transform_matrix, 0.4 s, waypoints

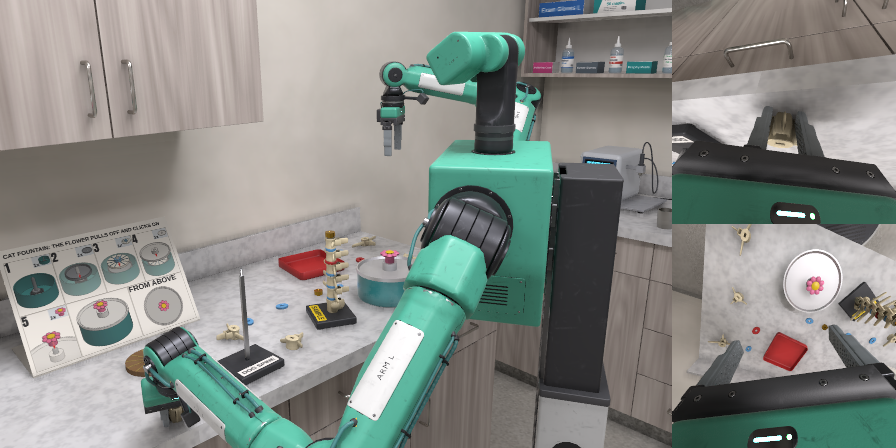R 368 -503 418, 0 0 -100, 0 100 0, 110. L 599 316 17, 29 -35 -89, 77 64 0, 30. Base. Camera -19 1117 679, 32 -91 -28, -95 -32 -3
right matrix: -1.000 0.000 -0.002 0.368 0.000 1.000 0.001 -0.503 0.002 0.001 -1.000 0.418; gripper: 0.110
left matrix: -0.572 0.766 0.293 0.599 0.683 0.643 -0.347 0.316 -0.454 0.001 -0.891 0.017; gripper: 0.030
base: 0.000 0.000 0.000

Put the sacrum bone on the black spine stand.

right matrix: -1.000 0.000 -0.001 0.367 0.000 1.000 0.001 -0.503 0.001 0.001 -1.000 0.418
left matrix: -0.572 0.766 0.294 0.599 0.682 0.643 -0.349 0.315 -0.456 0.001 -0.890 0.018; gripper: 0.017
base: 0.001 -0.001 0.000
